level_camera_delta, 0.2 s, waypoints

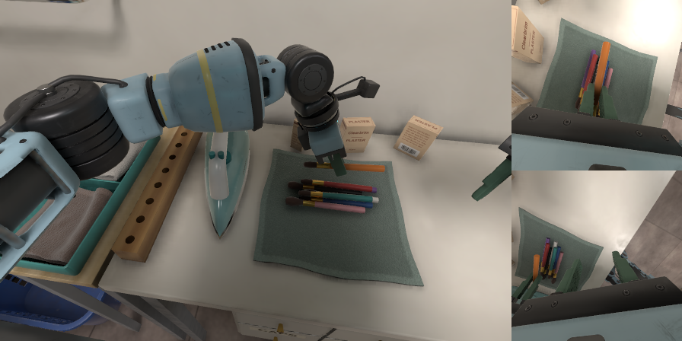R 327 272 173, 0 100 0, 49 0 -87, 56. L 165 362 330, 47 88 -8, -8 -5 -100, 11. Base. Head 9 49. Camera 1283, 0 75 66, 100 0 0

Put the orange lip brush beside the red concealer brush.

R500500500 L503515500505508500496 E501500
